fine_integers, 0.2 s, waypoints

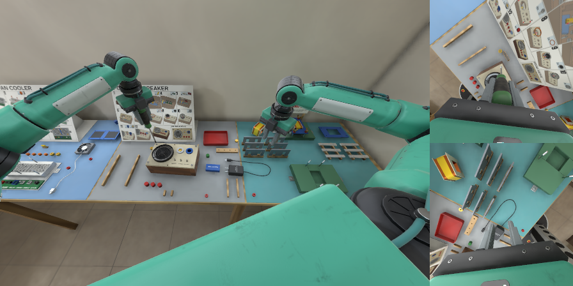R 424 -373 188, 0 0 -100, -94 -34 0, 30. L 666 84 232, 2 2 -100, 46 -89 -1, 29. Base. Head -20 49. Camera 129 -28 617, 62 -23 -75, -34 -94 0
42417,-37314,18810,25699,-18053,-84,2996,66577,8388,23206,-30368,-7430,-409,2875,0,0,0,-3506,8493

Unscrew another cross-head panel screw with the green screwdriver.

42419,-37332,18798,25707,-18056,-93,2996,66634,8211,23291,-31326,363,-451,0,-4,-25,-1,-3522,8493
